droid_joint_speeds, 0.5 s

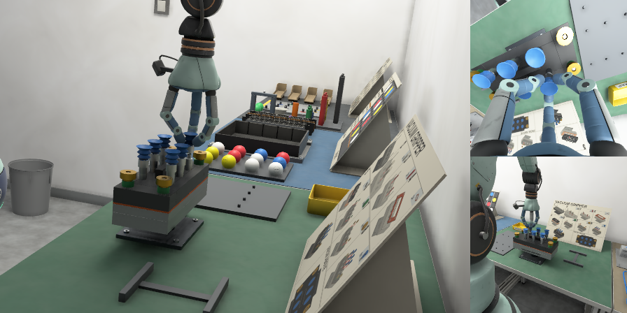R joints -2 16 113 0 44 -25, 423 13 171, -1 0 -100, 89 45 0, 17, tips 0 -16 146, 15 7 146, -15 9 146. Torso joints 275. Base. Camera 529 -1017 401, -2 97 -24, 99 4 10

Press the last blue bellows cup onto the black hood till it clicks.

[0.00, 0.02, 0.01, 0.00, -0.03, 0.00, 0.98, 0.000, 0.000, 0.000, 0.000, 0.000, 0.000, 0.000, 0.000, 0.000, 0.000, 0.000, 0.000, 0.000]
